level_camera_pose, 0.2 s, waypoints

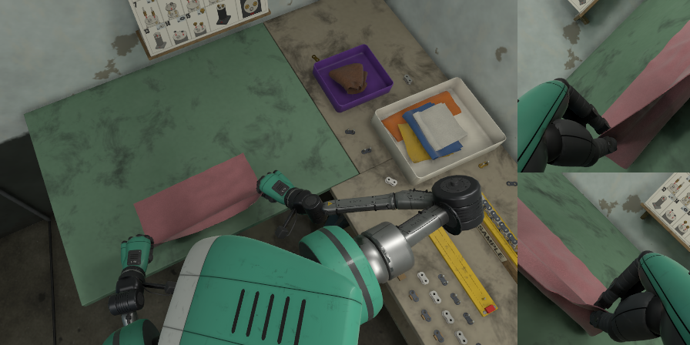R 5 1131 415, -27 93 23, -70 -36 62, 0, tips 15 39 125, 16 53 126, 6 44 67, -10 41 59, -22 41 54. L -311 1132 256, -3 94 35, 7 35 -93, 0, tips 15 -41 125, 17 -54 126, 6 -45 64, -10 -42 57, -21 -41 52. Base. Camera 2042, 0 92 39, 100 0 0
R501783354473593523430464562000t500500500i500500500m500500500r500500500l500500500 L422783314497594535507535407000t500500500i500500500m500500500r500500500l500500500 B500500500

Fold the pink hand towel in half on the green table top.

R499779358485598514430480568000t501513496i502488496m500500497r500501498l500501498 L420780318498598520512520403000t502485495i502515495r500499499
